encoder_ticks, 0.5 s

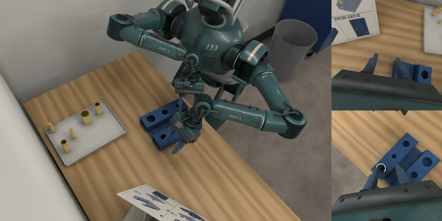R joints 113 5 -92 118 79 -74 -98, 331 110 119, 41 30 -86, 60 -80 1, 46. L joints 101 52 -90 116 76 -71 -133, 507 162 126, 52 -19 -83, -35 -94 0, 48. Torso joints 254. Base. Camera 959 444 1099, -47 -33 -82, -62 78 4
3329,2100,1000,3396,2949,1210,935,46,3202,2645,1022,3370,2915,1243,536,48,254,0,0,2048

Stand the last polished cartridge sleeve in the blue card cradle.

3370,2306,1021,3522,3015,1177,920,46,3179,2414,1004,3242,2835,1284,618,48,254,0,0,2048
